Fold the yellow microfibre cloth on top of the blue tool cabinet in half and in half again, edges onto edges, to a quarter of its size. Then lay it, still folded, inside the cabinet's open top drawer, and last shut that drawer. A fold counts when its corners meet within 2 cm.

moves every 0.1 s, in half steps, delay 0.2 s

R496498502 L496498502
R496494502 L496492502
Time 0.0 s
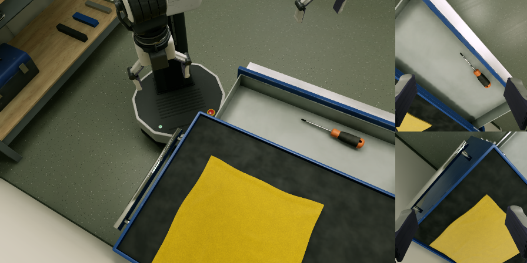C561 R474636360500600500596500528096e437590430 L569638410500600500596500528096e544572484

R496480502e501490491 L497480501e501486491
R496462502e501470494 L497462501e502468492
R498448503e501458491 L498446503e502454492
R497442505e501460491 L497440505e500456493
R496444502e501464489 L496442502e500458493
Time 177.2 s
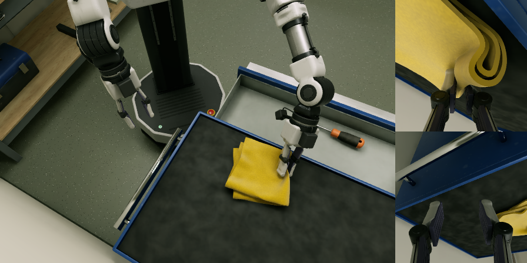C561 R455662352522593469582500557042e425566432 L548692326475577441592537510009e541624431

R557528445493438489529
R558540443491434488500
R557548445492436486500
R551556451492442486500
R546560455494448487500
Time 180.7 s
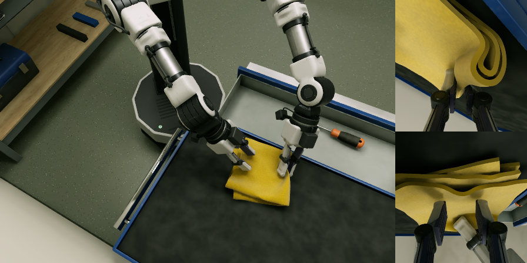C561 R524689333558579480532500595034e450624409 L548692326475577441592538510009e541624431

R494498506
R492496507
R491496508
hold
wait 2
R497500505
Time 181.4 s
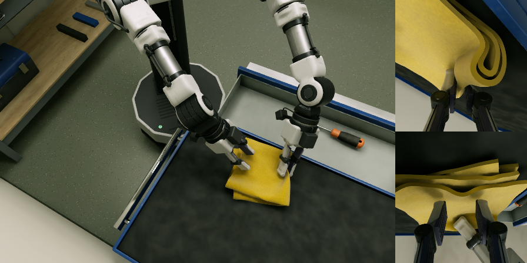C561 R523688333558579480532500595034e450622409 L548692326475577441592538510009e541624431

R497504505
R497508505
R495510504
R495510504
R494510506
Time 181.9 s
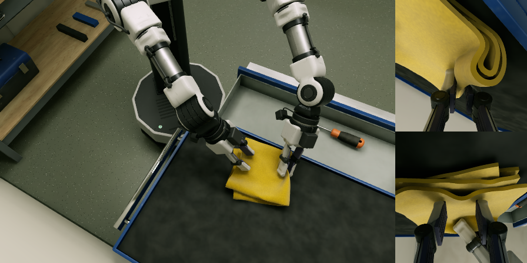C561 R523690334558579480532500595034e450624409 L548692326475577441592538510009e541624431

R496510507
R497510505
R497512505
R495512504
R495498504
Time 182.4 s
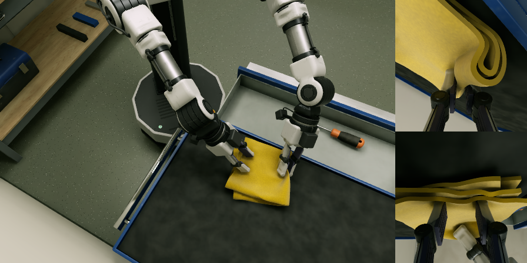C561 R523693333558579480532500595034e450626408 L548692326475577441592538510009e541624431

hold
hold
hold
hold
hold
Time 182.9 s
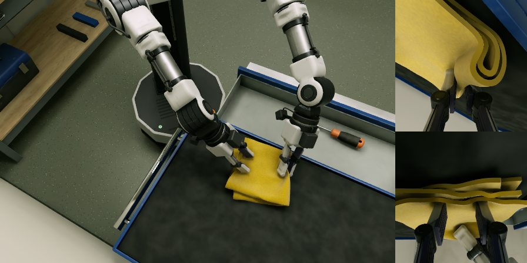C561 R523693333558579480532500595034e450626408 L548692326475577441592538510009e541624431

R496500507500500500490
hold
hold
hold
R494502506500500500490
hold
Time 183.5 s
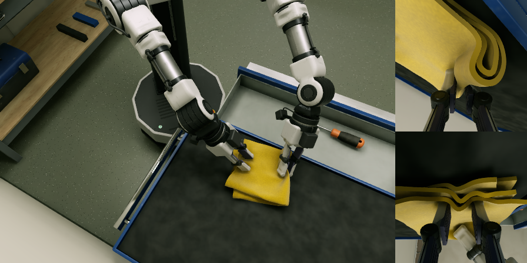C561 R523693333558579480532500595025e450626408 L548692326475577441592538510009e541624431

R496502507500500500497
hold
R497502505500500500492
R495502504500500500492
R494502506500500500495
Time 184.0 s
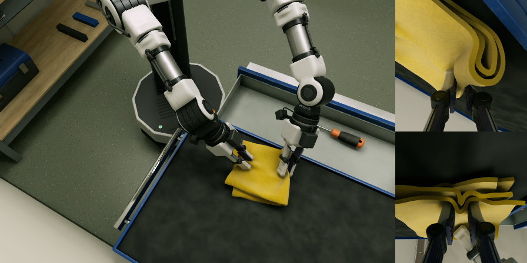C561 R523693333558579480532500595015e450625408 L548692326475577441592538510009e541624431

R496502507500500500495
R496502507500500500495
hold
hold
hold
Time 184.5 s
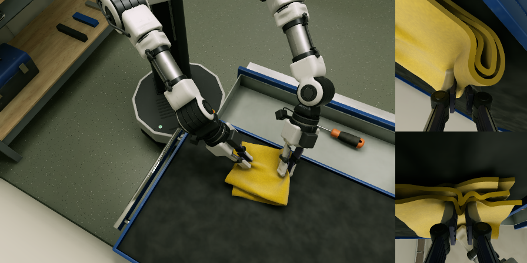C561 R523693333558579479532501595009e450625408 L548692326475577441592538510009e541624431

hold
R497496505
R497488505
R499478506
R499472506
R500468504
R498468503
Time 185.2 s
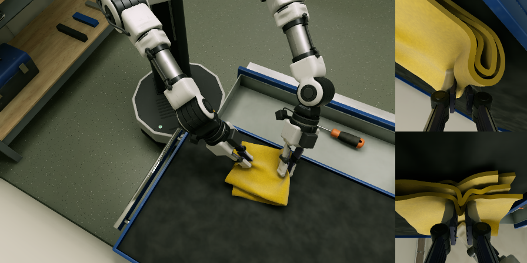C561 R523691333558579480532501595008e450624409 L548692326475577441592538510009e541624431

R498474503
R497482505
hold
hold
hold
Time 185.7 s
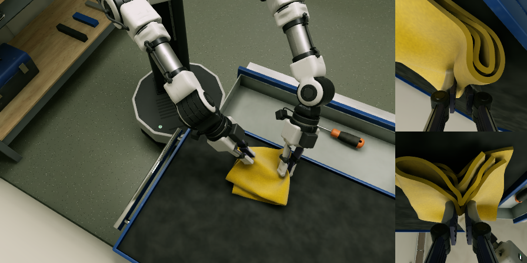C561 R524685333558579480532501595008e450622409 L548692326475577441592538510009e541624431

hold
R496486502499498497500 L498484503499502495500
R496476500499498495500 L499470502499506490500
R498466496499496490500 L499454497499508486500
R499460495497494489500 L500448496497510485500
R499458495497494489500 L500444496497512482500
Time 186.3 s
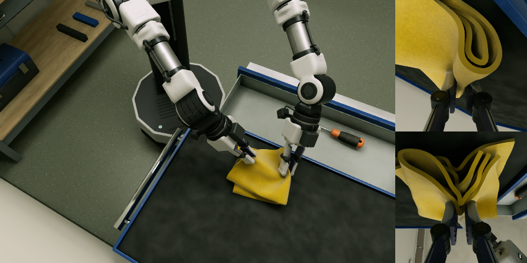C561 R524682332560577480532500595008e450621409 L548688325477578442594534507009e541623431

R500456493496496486500 L500442496497512482500
R500458493496496486500 L500442496497512482500
R500456493496498486500 L500440496494512483500
R501458491497502489500 L500442496491510483500
R501456489495508488500 L502442497486510485500
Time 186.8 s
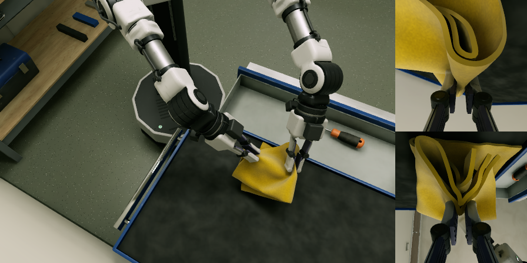C561 R525672329568571481528500596008e447621407 L550675323482579442598520497009e539620431

R501458489495510488500 L503442495485510487500
R501456489495512488500 L505442496484508488500
R501456489497512489500 L505442496485508487500
R501458489496512491500 L503444495485508487500
R501466491496508491500 L502454497487508490500
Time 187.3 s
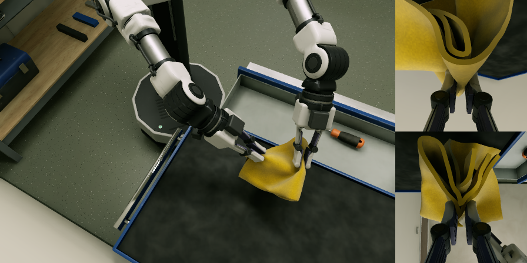C561 R527662325573563474534500594008e446619407 L551661320487574434599507488009e538613432

R498476496497506494500 L500468500491504492500
hold
R495494504 L497494505
L497498505
hold
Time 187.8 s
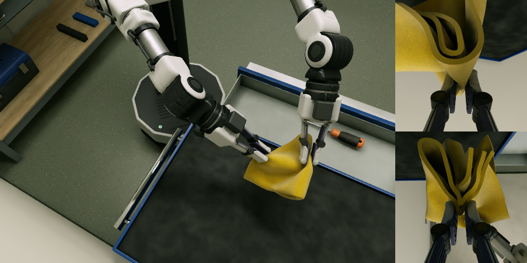C561 R528656322574559468539500592008e446617408 L552653318489570429599500484009e538608434

hold
hold
hold
hold
R493498512 L495498509
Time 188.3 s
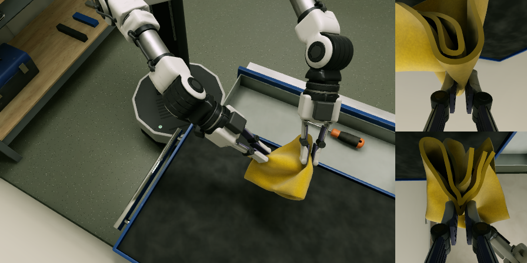C561 R528656322574559468539500592008e446618408 L552653318489570429599500484009e538608434

hold
L495496509
hold
hold
R494500506
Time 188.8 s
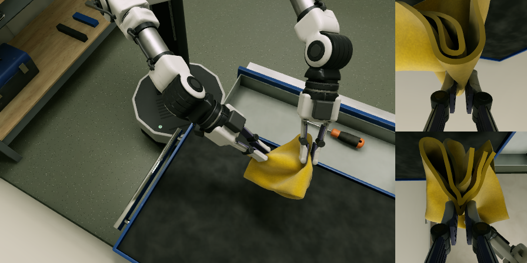C561 R528656323574559468539500592008e446616408 L552653318489570429599500484009e538607434

hold
hold
hold
hold
hold
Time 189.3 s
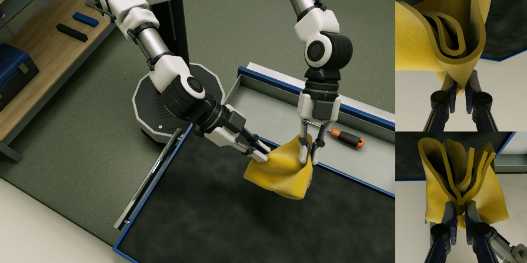C561 R528656322574559468539500592008e446616408 L552653318489570429599500484009e538607434

R496498507500502500510
R496498507500500500504
R495498509
hold
hold
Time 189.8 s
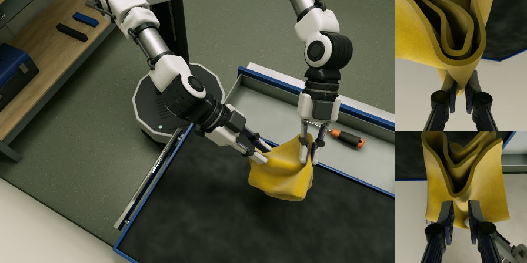C561 R528656322574559468539500592013e446616408 L552653318489570429599500484009e538607434

hold
hold
hold
hold
hold
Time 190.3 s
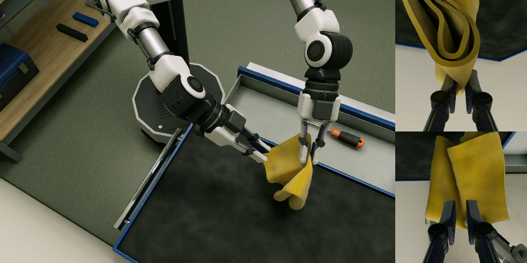C561 R528656323574559468539500592012e446616408 L552653318489570429599500484009e538607434

hold
hold
hold
hold
hold
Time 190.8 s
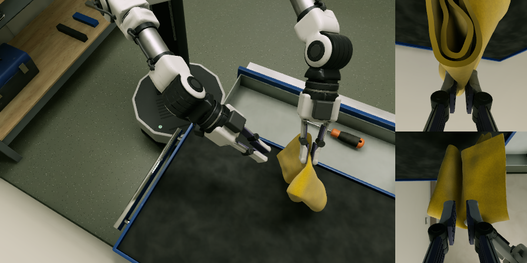C561 R528656323574559468539500592012e446616408 L552653318489570429599500484009e538607434

hold
hold
hold
hold
hold
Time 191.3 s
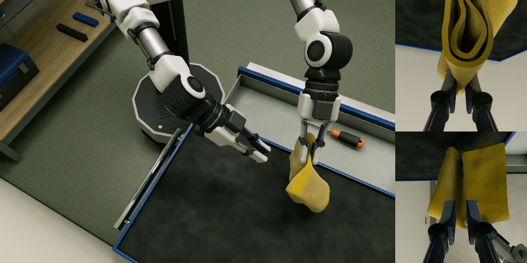C561 R528656323574559468539500592012e446616408 L552653318489570429599500484009e538607434

hold
hold
hold
hold
hold
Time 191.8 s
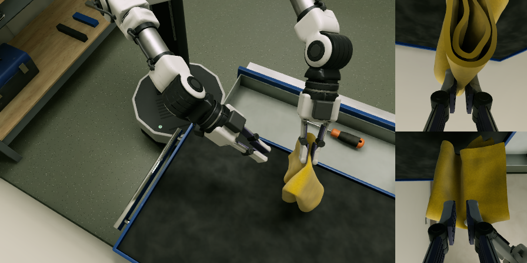C561 R528656323574559468539500592012e446616408 L552653318489570429599500484009e538607434

hold
hold
hold
hold
hold
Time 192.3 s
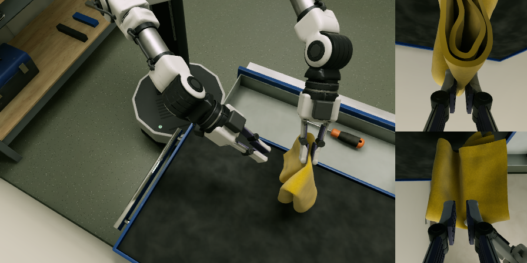C561 R528656323574559468539500592012e446616408 L552653318489570429599500484009e538607434

hold
hold
hold
hold
hold
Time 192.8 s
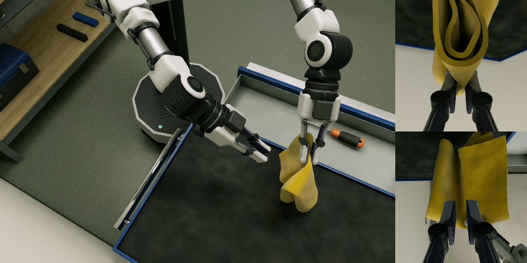C561 R528656323574559468539500592012e446616408 L552653318489570429599500484009e538607434

hold
hold
hold
hold
hold
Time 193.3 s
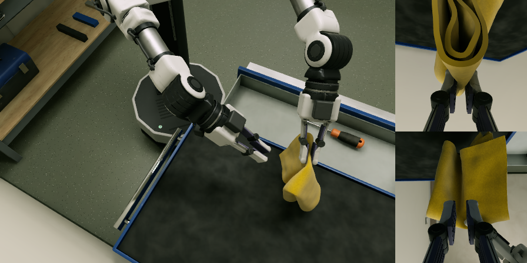C561 R528656323574559468539500592012e446616408 L552653318489570429599500484009e538607434

hold
hold
hold
R478504510499498502507 L486498508502500501500
R458512513501496505518 L475496511503500502500
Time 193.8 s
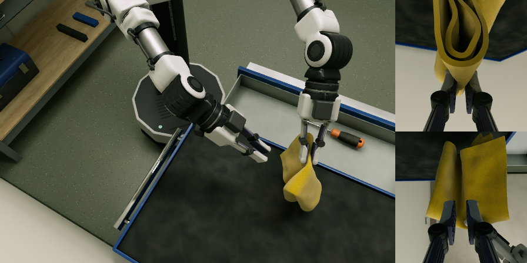C561 R528656323574559468539500592012e446616408 L552653318489570429599500484009e538607434

R438518515502494508500 L460496514507498504500
R428524517506494510513 L453494514510496503500
R425526519505492512500 L448494514510494503500
R423526518505492512513 L450494515510494503500
R423528518504492514500 L449496517510496506500
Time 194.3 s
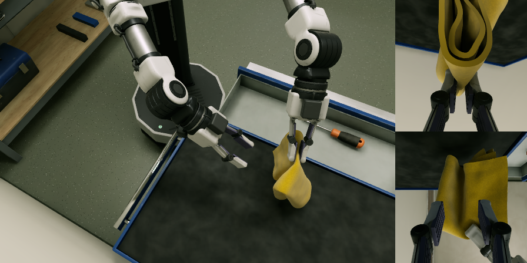C561 R516660324572564472536500593042e442607409 L544652320488573433599503486009e534605434

R426528517505492515513 L449496517510496506500
R426530517505490515500 L444498517510496506500
R427528516505490515511 L437500517510494506500
R427532516504490514500 L432500519511494509500
R429532515504490514511 L426502520513494510500
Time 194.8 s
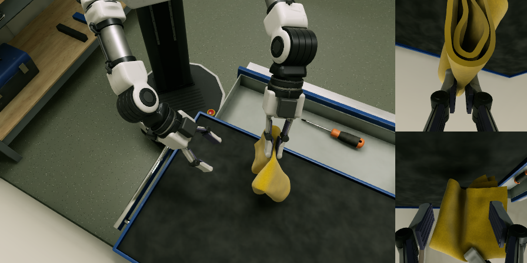C561 R498668328566572480529500596067e435599408 L532652322488578439599508491009e527601434

R431532516504492514500 L423504523512494511500
R434530515503492515511 L423506523512494511500
R434530515503490515500 L423504523512494511500
R436530514504490514505 L426504520512496511500
R449526512505492512500 L442504517510496510500
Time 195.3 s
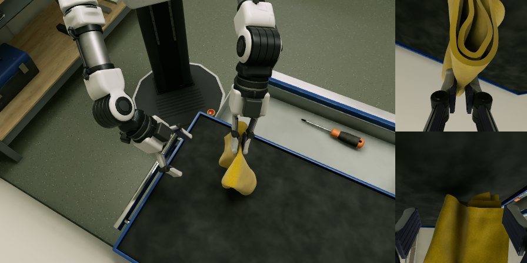C561 R481676330559579486522501598092e427596406 L513653326485583446599517498009e517599435

R467516509502496508500 L460504514508498507500
R485508505501498505500 L481500510
hold
R500498504
hold
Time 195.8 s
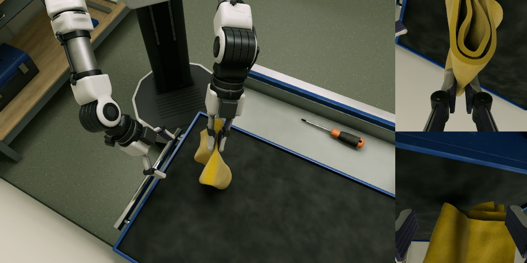C561 R471680332555583491517500599096e422597404 L502654328482585451598522502009e511600434

hold
hold
R502498504 L501498505499498502500
R505498503 L504498505
R507498500
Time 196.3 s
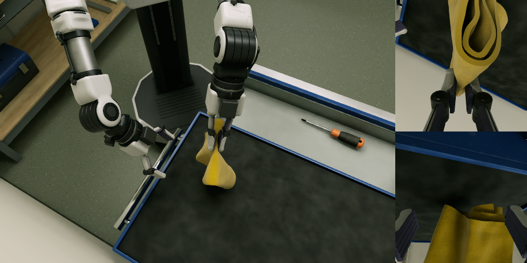C561 R471680332554584491517500599096e422597404 L502654328482585451598522502009e511600434

L504498505
hold
hold
hold
hold
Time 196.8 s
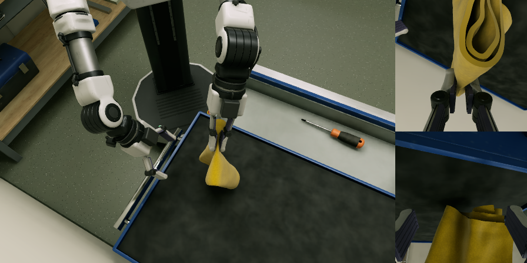C561 R472681331554584491517500599096e422597404 L503654328482585450597522502009e511599435

hold
L513512505501500503500
L524526507501500505500
L538542506500500507500
L545548505499500509500
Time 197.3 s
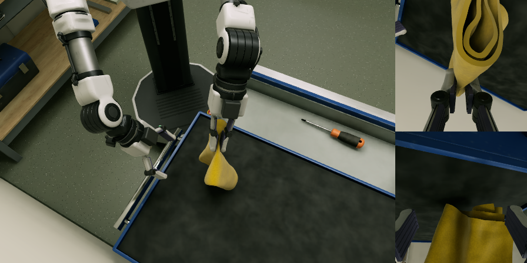C561 R472680331554584491517500599096e422597404 L504656328481585451597523502009e511600434

L552552506501500510500
L552550506500498512500
L551550508500498512500
L552552506499500511500
L552550506499500511500
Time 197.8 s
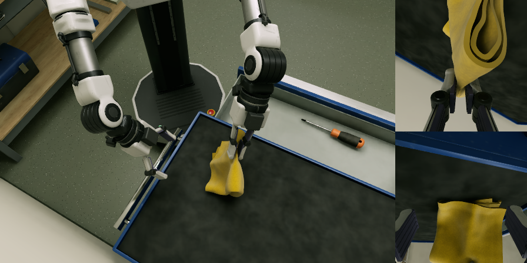C561 R472680331554584491517500599096e422597404 L515668328474583451595531503009e520604433

L554548506499500511500
L556548507500500512500
L553548507499500509500
L553546507499500509500
L556542507498498508500
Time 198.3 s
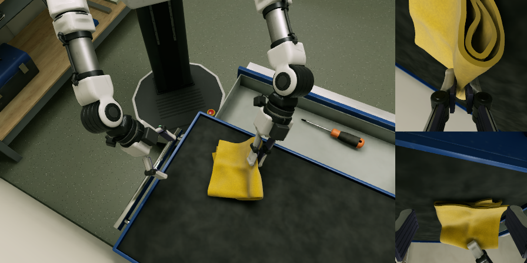C561 R472680331554584491517500599096e422597404 L529681329466581451592540502009e531613431

L561536507
L562528505498500503500
L552518506
L537510507
L517502507
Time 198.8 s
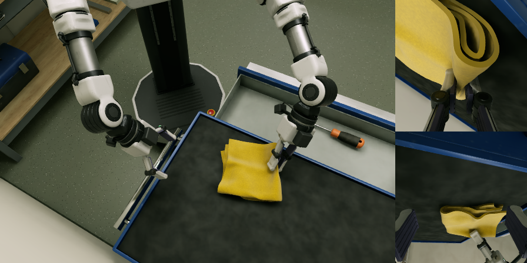C561 R472680331554584491517500599096e422597404 L543690329463579451590544502009e541627430

hold
hold
hold
hold
hold
R520498505498500499492
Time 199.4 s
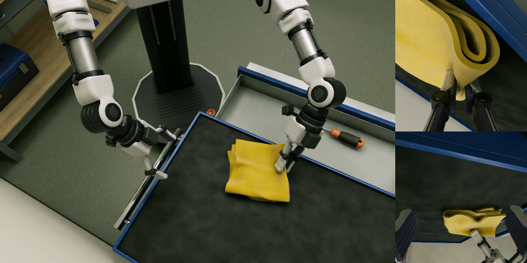C561 R472680331554584491517500599096e422597404 L547692329463579451590544502009e544634431

R543498506498502496478
R566500506499502495500
R579500506500502493475
R587498506498502492500
R587498508498502492480
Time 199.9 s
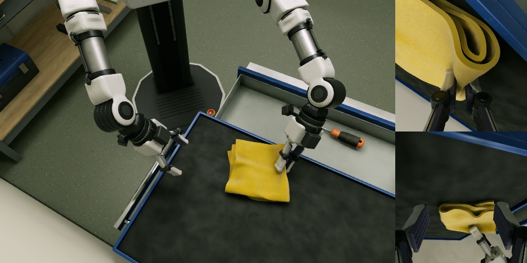C561 R482680332556582490518500598071e427599405 L547692329463579451590544502009e544634431

R587500508498502492500
R584502507498502492489
R571504504498502492500
R556508502499502495496
R544514500
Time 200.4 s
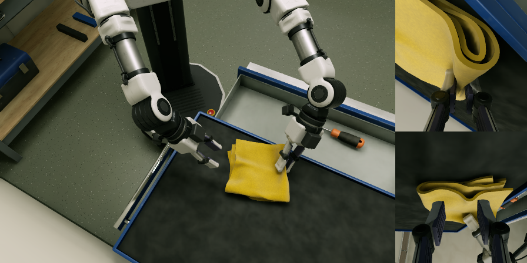C561 R503681333560579488519500598037e438607406 L547692329463579450590544502009e544634431

R536518498498500499496
R532522497
R529522498
R522518499499502497500
R513512501
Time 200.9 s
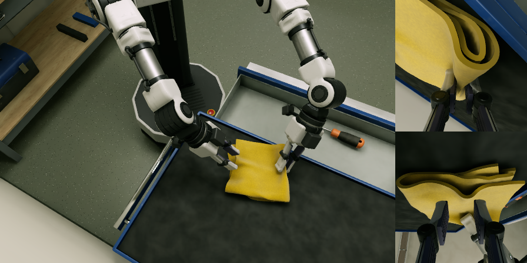C561 R514686332561578488519500598030e444618406 L547692329463579451590544502009e544633431

R505506503
R500500504498500499497
hold
hold
hold
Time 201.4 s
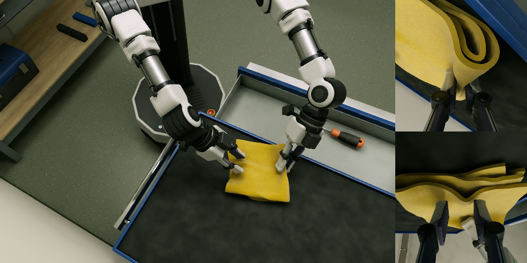C561 R517688331562578487520500598028e445626405 L547692329463579451590544502009e544634431

hold
hold
hold
hold
R492498509
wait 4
R494502506
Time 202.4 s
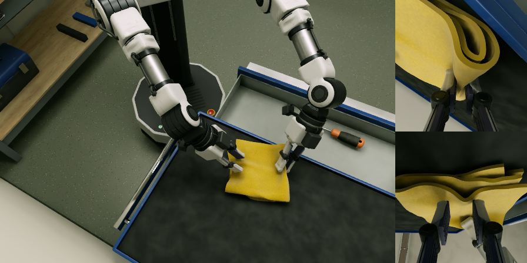C561 R517688331562578487520501598027e445625405 L547692329463579451590544502009e544634431

R494506506
R496508507
R497510505
R497510505
R496510507
R496510507500500500500
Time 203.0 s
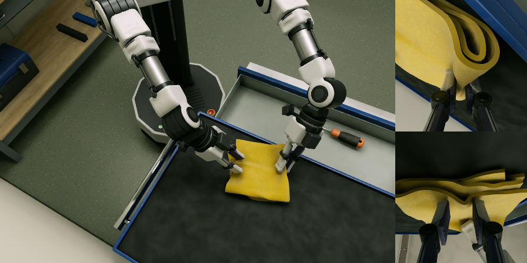C561 R517690331562578487520501598027e445626405 L547692329463579451590544502009e544634431

R496510507
R494512506
R494512506
R496512507
R494496506
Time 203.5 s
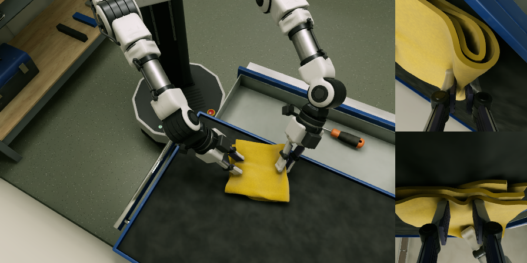C561 R517693331562578487520500598027e445628405 L547692329463578451590544502009e544634431

hold
R495498504
hold
hold
hold
